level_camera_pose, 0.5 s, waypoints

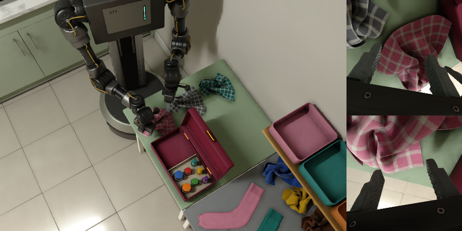R -94 1710 663, -4 100 2, 86 5 -51, 62. L 40 1649 788, -2 95 -31, -24 -31 -92, 64. Base. Camera 1753, 3 91 40, 100 -3 0
R477927416496600502586505449062 L510912447498595469476469408064 B500500500

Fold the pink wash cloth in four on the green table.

R477934416493600498585505448060
